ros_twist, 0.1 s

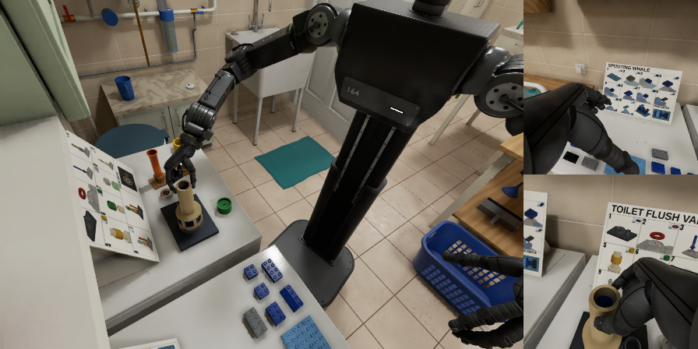R 529 -286 1043, 21 54 -82, 93 -37 0, 23, tips 10 14 104, 12 61 105, 5 38 53, -8 35 48, -18 35 43. L 464 279 1257, 21 -61 -77, -94 -34 1, 81, tips 13 10 103, 18 -89 104, 3 -90 105, -11 -90 102, -24 -88 86. Base. Camera 749 148 1581, -56 -42 -71, -67 74 9

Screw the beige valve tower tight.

right_twist: {linear: {x: -0.014, y: -0.003, z: 0.001}, angular: {x: 0.38, y: -0.39, z: -1.39}}
right_gripper: {position: 0.008}
right_thumb: {thumb_x: 0.010, thumb_y: -0.001, thumb_z: -0.004}
right_index: {index_x: 0.000, index_y: 0.000, index_z: 0.000}
right_middle: {middle_x: 0.000, middle_y: 0.000, middle_z: 0.000}
right_ring: {ring_x: 0.001, ring_y: 0.016, ring_z: -0.017}
right_little: {little_x: -0.006, little_y: 0.017, little_z: -0.005}
left_twist: {linear: {x: 0.000, y: 0.000, z: 0.000}, angular: {x: 0.00, y: 0.00, z: 0.00}}
left_gripper: {position: 0.081}
left_thumb: {thumb_x: 0.000, thumb_y: 0.000, thumb_z: 0.000}
left_index: {index_x: 0.000, index_y: 0.000, index_z: 0.000}
left_middle: {middle_x: 0.000, middle_y: 0.000, middle_z: 0.000}
left_ring: {ring_x: 0.000, ring_y: 0.000, ring_z: 0.000}
left_little: {little_x: 0.000, little_y: 0.000, little_z: 0.000}
cmd_vel: {linear: {x: 0.000, y: 0.000}, angular: {z: 0.00}}
